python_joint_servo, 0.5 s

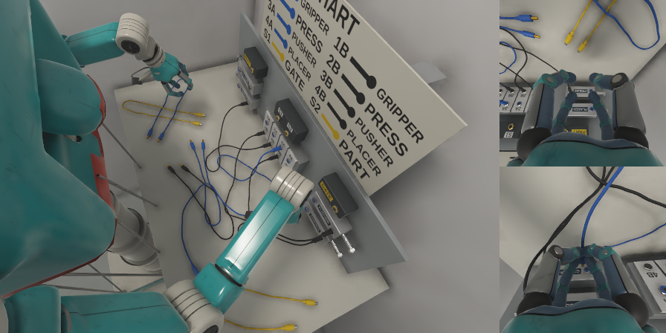R joints 22 13 -23 89 17 -97 -9, 453 -205 102, 13 -2 -99, 78 61 9, 7, tips 0 -7 121, 7 0 122, 0 13 123, -13 0 124. L joints -9 26 -18 132 11 -91 -17, 333 280 162, 43 -1 -90, -64 70 -31, 31, tips 0 22 123, 22 0 123, 0 -22 123, -22 0 123. Torso joints 681. Base. Camera 237 -331 764, 26 40 -88, 91 -40 9
right.servo_j([0.384, 0.229, -0.399, 1.554, 0.289, -1.689, -0.163])
right.gripper.move(0.007)
right.move_thumb(0.000, -0.007, 0.121)
right.move_index(0.007, 0.000, 0.122)
right.move_middle(0.000, 0.013, 0.123)
right.move_ring(-0.013, 0.000, 0.124)
left.servo_j([-0.154, 0.451, -0.316, 2.311, 0.195, -1.585, -0.297])
left.gripper.move(0.031)
left.move_thumb(0.000, 0.022, 0.123)
left.move_index(0.022, 0.000, 0.123)
left.move_middle(0.000, -0.022, 0.123)
left.move_ring(-0.022, 0.000, 0.123)
torso.move(0.681)
base.move(0.000, 0.000, 0.000)

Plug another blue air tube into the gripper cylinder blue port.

right.servo_j([0.440, 0.235, -0.425, 1.402, 0.332, -1.603, -0.286])
right.gripper.move(0.000)
right.move_thumb(0.000, 0.005, 0.113)
right.move_index(-0.014, 0.000, 0.107)
right.move_middle(0.000, -0.011, 0.108)
right.move_ring(0.011, 0.000, 0.107)
left.move_thumb(0.000, 0.023, 0.123)
